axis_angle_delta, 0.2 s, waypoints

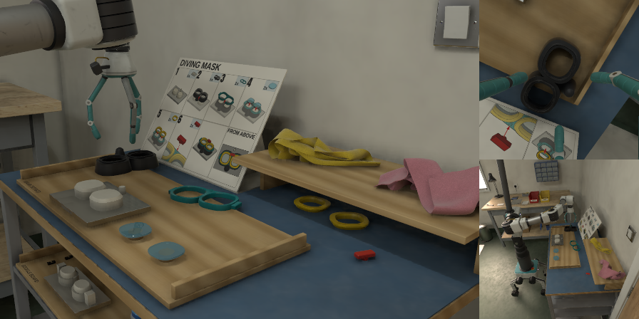R 611 188 95, 0 0 -100, 4 100 0, 104, tips 0 -58 200, 50 29 200, -50 29 200. Base. Camera 89 -921 380, 60 75 -28, 78 -63 1

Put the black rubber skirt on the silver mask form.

position: 0.0 -0.1 -0.6; gripper: 10.4; thumb: 0.0 0.0 0.0; index: 0.0 0.0 0.0; middle: 0.0 0.0 0.0
base: 0.0 0.0 0.0
